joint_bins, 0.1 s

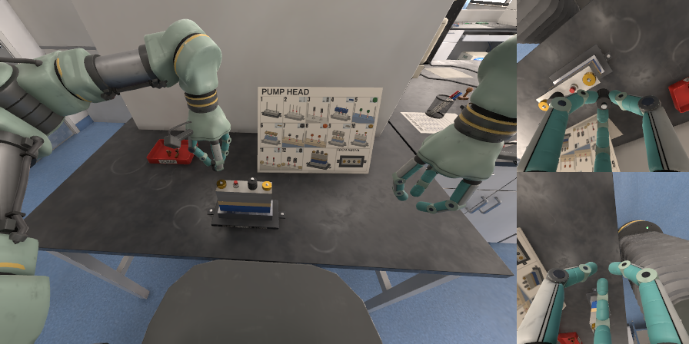R joints 111 62 -81 128 -114 133 60, 346 -290 1039, 0 0 -100, -77 64 0, 21, tips 0 -18 147, 16 10 146, -16 9 147. L joints 105 33 -87 106 -116 120 122, 457 131 1011, 1 0 -100, 3 100 0, 18, tips 0 19 146, 14 -8 146, -14 -8 146. Torso joints 295. Base. Head 3 45. Camera 107 3 1332, 70 4 -71, 5 -100 0

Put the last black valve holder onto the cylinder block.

128 128 128 128 128 128 128 37 128 128 128 128 128 128 128 128 128 124 123 133 130 124 131 160 6 128 128 128 128 128 128 128 128 128 128 128 128 128 128 128
